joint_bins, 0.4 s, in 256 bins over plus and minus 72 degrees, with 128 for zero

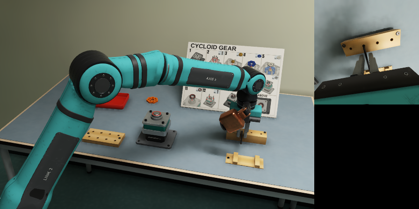R joints 56 29 79 0 72 131, 552 -717 44, 0 0 -100, -11 -99 0, 14. Camera -499 -557 749, 86 14 -49, 15 -99 -1

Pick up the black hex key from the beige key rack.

128 128 128 128 128 128 27
